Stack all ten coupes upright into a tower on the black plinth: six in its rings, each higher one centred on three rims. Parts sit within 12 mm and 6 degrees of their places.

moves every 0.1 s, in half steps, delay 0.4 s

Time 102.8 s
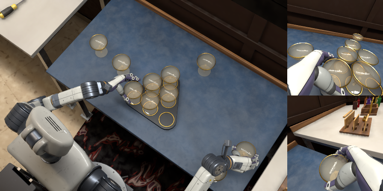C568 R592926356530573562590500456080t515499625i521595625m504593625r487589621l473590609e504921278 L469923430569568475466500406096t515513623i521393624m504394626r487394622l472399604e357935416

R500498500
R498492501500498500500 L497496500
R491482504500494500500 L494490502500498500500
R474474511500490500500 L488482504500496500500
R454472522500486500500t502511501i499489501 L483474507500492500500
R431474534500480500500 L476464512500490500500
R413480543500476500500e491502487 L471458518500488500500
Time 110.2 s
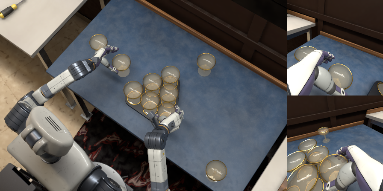C568 R508920402477573564594500534080t515499624i521595625m504593625r487589621l473590609e497931292 L451920468574567503504500400096t515513623i521394624m504394626r487394622l472397603e349932418

hold
hold
Rt502508501i499492501m500499500 Lt500489502i500508502m500506500r500505500l500505503
Rt501503500i500497500 Lt500482502i500517502m500512500r500511500l500510505
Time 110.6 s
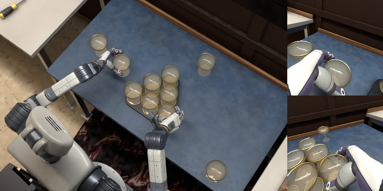C568 R507922402477573564594500534080t515499624i521595625m504593625r487589621l473590609e496931291 L454926468574567503504500400096t515513623i521394624m504394626r487394622l472397603e350934416

Rt500499500i500501500m500501500r500501500l500501500 Li500515501m500511500r500511499l500510505
Rt499497500i500503500m500504500r500504500l500503499 Lt500502500i500498500m500511500r500510499l501511503
Rt499495500i500505500m500506500r500506500l500505498 Lt500503500m500512499r500511500l501504501
Rt500491498i500509499m500512500r500517500l500513494 Lt500493501i500505501m500498500r500504500l500499500
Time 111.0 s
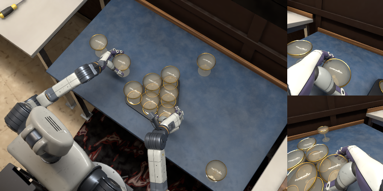C568 R508922402477573564594500534080t515498624i521595625m504593625r487589621l473590609e496931291 L454926468574567503504500400096t515510623i521396624m504396626r487395622l472399604e350934416

Rt500493499r500514500 Lt500483501i500510501
R500502500l499507496 Lt500479501i500510501m500498500
Rt500499500l499503498 Lt500484501i500510501m500503500
Lt501487501i499512501
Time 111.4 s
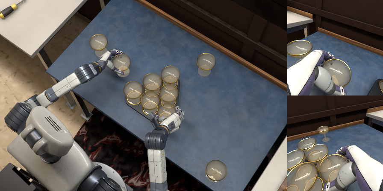C568 R508922402477573564594500534088t515494624i521599625m504596625r487593622l473593608e496931291 L454926468574567503504500400085t515506624i521401625m504409626r487410621l473412609e350934416

hold
hold
hold
hold
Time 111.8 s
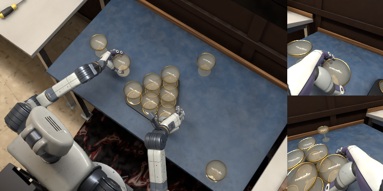C568 R508922402477573564594500534096t515487623i521606624m504606625r487607622l473601604e496931291 L454926468574567503504500400079t514499624i521402625m504406626r487411621l472409609e350934416

R500498500 L500498500
R501490494 L500492500
R505480487502502499500 L503480500
R514466468503506500500e515486480 L507462500e518490522
R526458450504510502500e518480463 L515444497e533488530
R543456429504514502500 L529428492500498500500e555484537
R556464412506516501500 L542416487
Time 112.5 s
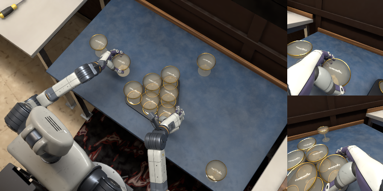C568 R508921401477573564594500534096t515488623i521606624m504606625r487607622l473601604e496931291 L454925468574567503504500400079t515499624i521403625m504407626r487411621l472409609e351934416

R565474404506516501500 L553410482
R565482401507516503500 L559414476
R568484401507516503500 L563420468
R568486401507516500500 L569428462500498500500
